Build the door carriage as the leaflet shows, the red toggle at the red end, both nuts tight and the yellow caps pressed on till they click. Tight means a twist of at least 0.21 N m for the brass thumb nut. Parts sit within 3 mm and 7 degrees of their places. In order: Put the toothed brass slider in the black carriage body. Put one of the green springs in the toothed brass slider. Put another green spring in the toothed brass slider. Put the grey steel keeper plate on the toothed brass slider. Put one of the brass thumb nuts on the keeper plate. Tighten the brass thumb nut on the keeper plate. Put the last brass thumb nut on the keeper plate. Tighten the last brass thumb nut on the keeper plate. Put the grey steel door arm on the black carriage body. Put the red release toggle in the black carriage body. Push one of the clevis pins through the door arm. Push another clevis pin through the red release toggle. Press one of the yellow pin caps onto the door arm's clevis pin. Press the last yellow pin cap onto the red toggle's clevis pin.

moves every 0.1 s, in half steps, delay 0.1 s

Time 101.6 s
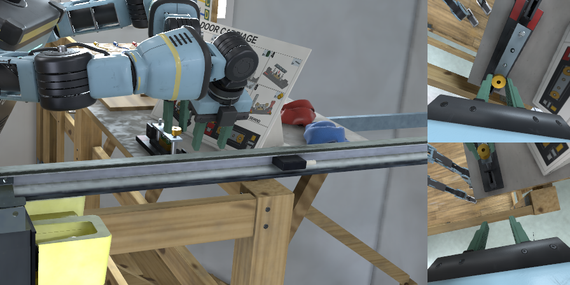C518 R506608594484593534591500541045e443567547 L487614634500600500581500559029e462555706

L498502499
L500500500
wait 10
L498500499500502500500
L498500499500518500500
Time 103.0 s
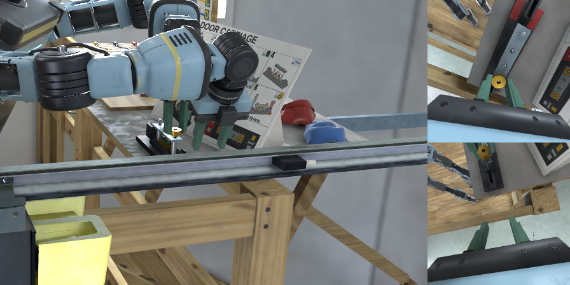C518 R506608594484593534591500541045e443567547 L487614634500600500581500559029e462556707

L498502499500540500500
L498504499500560500500
L498504499500572500500
L498504499500580500500
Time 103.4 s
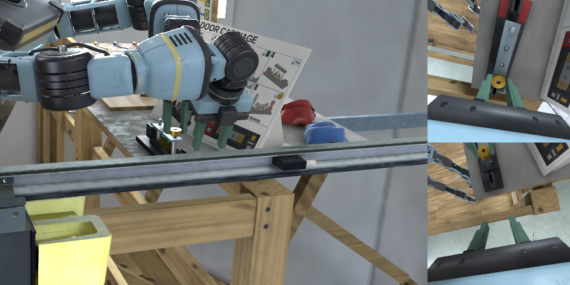C518 R506608594484593534591500541045e443567547 L487614634500600500593500536029e463557707

L498502499500582500500
L498502499500582500500
L498502499500584500500
L498504499500584500500
